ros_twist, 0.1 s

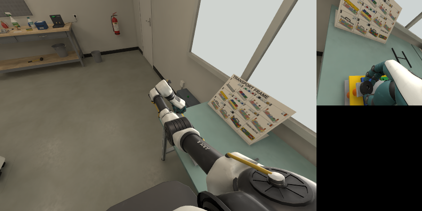R 535 -368 944, 0 -1 -100, -57 -82 0, 20, tips 8 30 123, 26 66 125, 5 65 125, -10 43 56, -22 41 51. Base. Head -22 45. Camera 69 -34 1558, 65 -26 -71, -37 -93 0

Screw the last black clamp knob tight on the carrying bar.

twist: {linear: {x: -0.003, y: -0.001, z: 0.005}, angular: {x: -0.07, y: 0.03, z: 0.87}}
gripper: {position: 0.024}
thumb: {thumb_x: -0.001, thumb_y: -0.024, thumb_z: 0.001}
index: {index_x: 0.006, index_y: 0.020, index_z: 0.001}
middle: {middle_x: -0.007, middle_y: 0.023, middle_z: 0.002}
ring: {ring_x: 0.000, ring_y: 0.000, ring_z: 0.000}
little: {little_x: 0.000, little_y: 0.000, little_z: 0.000}
cmd_vel: {linear: {x: 0.000, y: 0.000}, angular: {z: 0.00}}
head: {pan: 0.00, tilt: 0.00}
